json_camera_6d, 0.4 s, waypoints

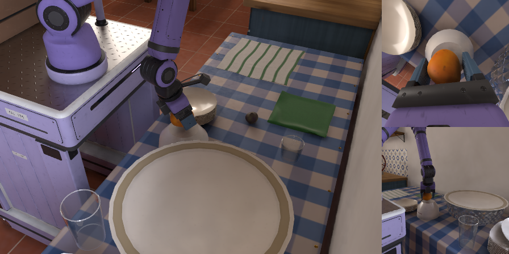R -21 -31 1069, 32 60 73, 45 58 -68, 67. Camera 821, 0 -76 -65
{"arm": {"position": [-0.021, -0.031, 1.069], "rotation": [0.832, -0.549, 0.079, 0.450, 0.584, -0.676], "gripper": 0.067}}

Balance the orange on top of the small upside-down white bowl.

{"arm": {"position": [-0.020, -0.026, 1.073], "rotation": [0.833, -0.548, 0.079, 0.449, 0.585, -0.676], "gripper": 0.063}}
